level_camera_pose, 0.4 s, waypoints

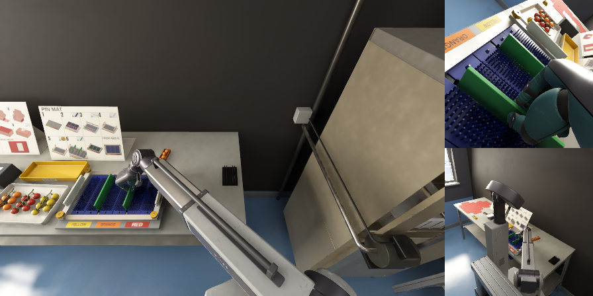R -422 763 473, -2 100 0, -100 -2 -6, 0, tips 15 40 121, 19 55 121, 7 54 122, -7 29 71, -16 29 64. Base. Head 1 46. Camera 832, 0 72 70, 100 0 0
R394691368498600500400498494000t500500500i500500500m500500500r500500500l500500500 B500500500 E500500

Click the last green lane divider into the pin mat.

R394693368t505532481i500483493m498483490r499500497l502501503
